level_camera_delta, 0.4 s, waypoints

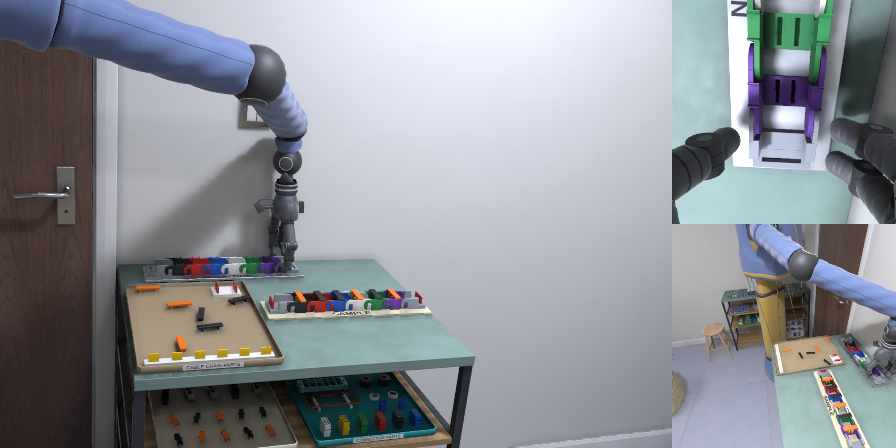R -78 671 1889, 4 100 1, -31 0 95, 73, tips 0 -48 176, 15 47 178, -15 47 178. Base. Camera 717, 3 29 96, 100 -10 0

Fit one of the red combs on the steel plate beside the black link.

R493473488500498501501t500499500i500500500m500500500 B500500500
